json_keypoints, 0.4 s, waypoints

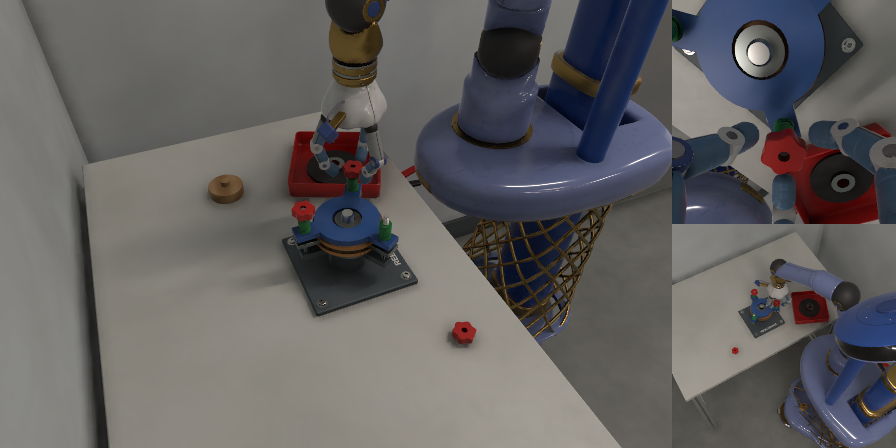R 423 148 146, 0 0 -100, 27 -96 0, 42, tips 0 -29 146, 25 14 147, -25 15 147. Camera 673 758 647, -25 -68 -69, -94 35 -1
{"arm": {"points": [422.8, 148.5, 266.3, 414.9, 178.0, 146.2, 431.6, 118.4, 146.4], "thumb": [0.0, -28.7, 146.5], "index": [25.3, 14.0, 146.7], "middle": [-25.4, 14.6, 147.0]}}

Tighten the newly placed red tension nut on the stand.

{"arm": {"points": [424.4, 148.7, 265.8, 395.0, 158.7, 145.9, 452.7, 138.7, 145.6], "thumb": [0.0, -28.4, 146.4], "index": [25.4, 14.0, 146.6], "middle": [-25.9, 13.8, 146.9]}}
